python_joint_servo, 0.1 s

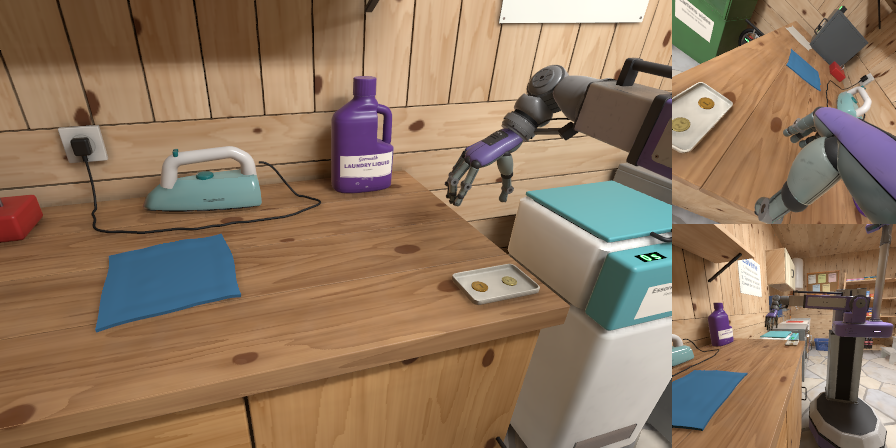R joints 88 95 91 37 -89 -82, 183 -565 102, 0 0 -100, 100 -9 0, 87, tips 15 -3 122, 21 98 121, 4 99 123, -12 98 120, -28 97 101. Torso joints 656. Camera 650 42 425, -24 -85 -47, -96 27 0
arm.servo_j([1.533, 1.653, 0.091, 0.641, -1.558, -1.423])
arm.gripper.move(0.087)
arm.move_thumb(0.015, -0.003, 0.122)
arm.move_index(0.021, 0.098, 0.121)
arm.move_middle(0.004, 0.099, 0.123)
arm.move_ring(-0.012, 0.098, 0.120)
arm.move_little(-0.028, 0.097, 0.101)
torso.move(0.656)

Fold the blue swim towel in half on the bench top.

arm.servo_j([1.429, 1.653, 0.078, 0.624, -1.431, -1.255])
arm.gripper.move(0.068)
arm.move_thumb(0.015, 0.008, 0.122)
arm.move_index(0.021, 0.087, 0.123)
arm.move_middle(0.004, 0.088, 0.123)
arm.move_ring(-0.013, 0.087, 0.120)
arm.move_little(-0.027, 0.090, 0.104)
